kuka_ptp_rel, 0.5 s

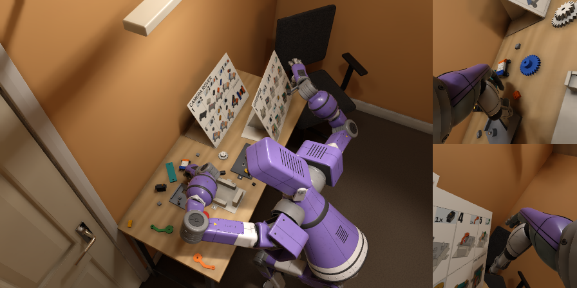R joints 17 71 57 120 26 -82 45, 447 -599 239, 42 -49 -77, 50 -58 64, 96, tips 15 -12 123, 21 106 124, 4 106 125, -13 107 122. L joints 147 38 -115 114 58 -64 57, 574 107 29, 14 29 -95, -91 42 0, 12, tips 18 -28 107, 17 -66 107, 6 -44 75, -10 -40 66. Torso joints 266. Base. Camera -19 699 1495, 34 -47 -82, -82 -57 -2

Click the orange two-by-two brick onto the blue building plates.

L: PTP_REL {A1 -0.84, A2 -0.30, A3 -0.11, A4 0.08, A5 -1.03, A6 -0.04, A7 0.80}
L: GRIP(12.1)
